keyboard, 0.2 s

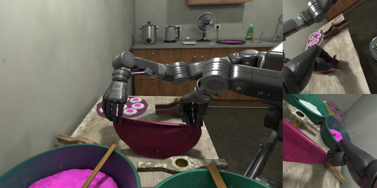R -92 335 609, -12 99 -10, -10 -11 -99, 0, tips 16 37 125, 22 51 126, 4 49 126, -12 47 122, -27 49 109. L 179 335 580, 0 100 0, 24 0 -97, 0, tips 16 -39 126, 21 -52 126, 4 -49 127, -13 -47 122, -27 -49 109. Camera 476, -1 36 93, 100 3 0

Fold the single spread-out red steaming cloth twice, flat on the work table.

R> a3 r18 s25 k1 j2 L> a3 r19 s25 q1
